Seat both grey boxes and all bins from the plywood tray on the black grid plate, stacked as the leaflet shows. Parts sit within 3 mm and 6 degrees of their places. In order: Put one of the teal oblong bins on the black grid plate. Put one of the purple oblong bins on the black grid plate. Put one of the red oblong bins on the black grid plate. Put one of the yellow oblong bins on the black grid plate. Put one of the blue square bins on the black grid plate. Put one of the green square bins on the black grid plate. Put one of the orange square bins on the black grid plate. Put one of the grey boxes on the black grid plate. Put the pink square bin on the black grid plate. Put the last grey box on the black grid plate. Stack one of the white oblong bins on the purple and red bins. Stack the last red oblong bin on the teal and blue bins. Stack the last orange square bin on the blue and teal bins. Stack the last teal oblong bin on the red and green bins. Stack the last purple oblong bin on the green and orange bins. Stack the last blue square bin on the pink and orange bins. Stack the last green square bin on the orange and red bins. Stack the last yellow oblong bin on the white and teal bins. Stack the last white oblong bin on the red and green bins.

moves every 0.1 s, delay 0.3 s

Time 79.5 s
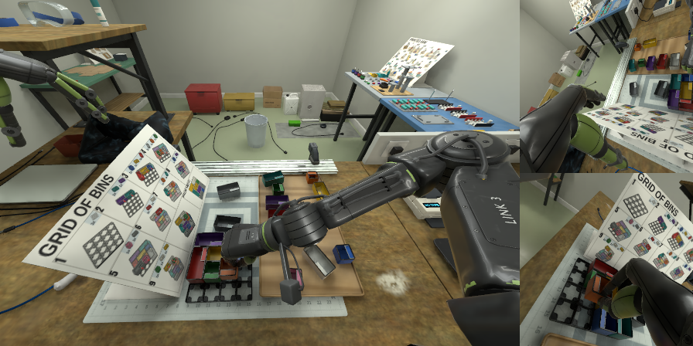C545 R487613284484599498402485511000t515540624i516552626m506544564r490542557l479541552e589548303 L414536316500600500430500429096t515512623i521394624m504394625r487393622l472396602e373545259

R501503499
hold
hold
R498500503
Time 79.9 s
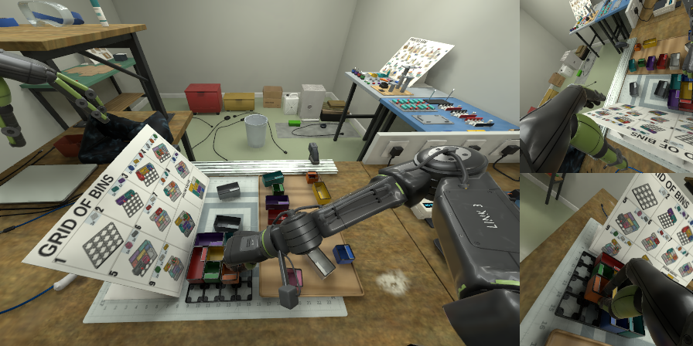C545 R487620284484599498402485511000t515540624i516552626m506544564r490542557l479541552e589555303 L414536316500600500430500429096t515512623i521394624m504394625r487393622l472396602e373545259

R495501506
R496502504
R499502501
R501503499
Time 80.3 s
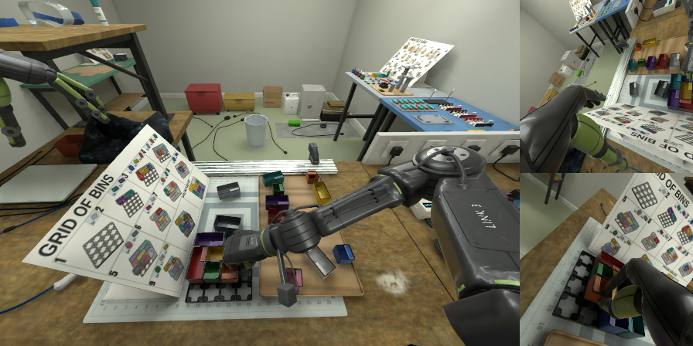C545 R486620285484599498402485511000t515540624i516552626m506544564r490542557l479541552e588555303 L414536316500600500430500429096t515512623i521394624m504394625r487393622l472396602e373545259

R501504498
R501502498500501500500
R501500499
hold
